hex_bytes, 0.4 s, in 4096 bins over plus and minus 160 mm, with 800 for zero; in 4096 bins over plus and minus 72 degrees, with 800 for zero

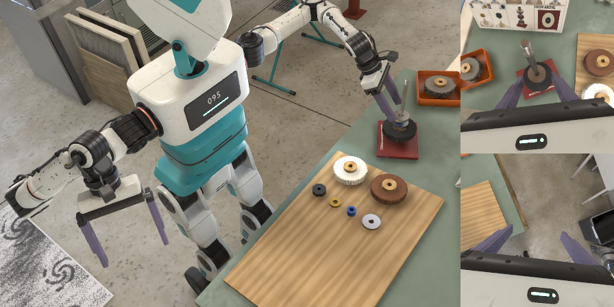R -345 827 520, 11 94 -32, -95 0 -32, 128. L 377 1022 1082, 45 87 -22, -45 0 -89, 74. Camera 1166, -11 72 68, 99 15 0

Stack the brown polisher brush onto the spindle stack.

8008008008008008000006B289666F8008008006C8
